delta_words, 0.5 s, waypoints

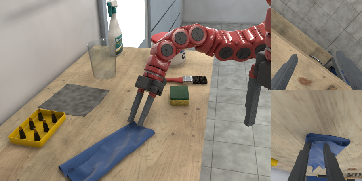R -22 503 741, -40 76 -51, 79 0 -62, 26. L 220 308 405, 0 100 0, 49 0 -87, 80. Camera 529, -2 47 88, 100 4 0

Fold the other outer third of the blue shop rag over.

R left 16 up 8 away 15 tipaway 1 tipright 1 open 1 L right 0 tipaway 0
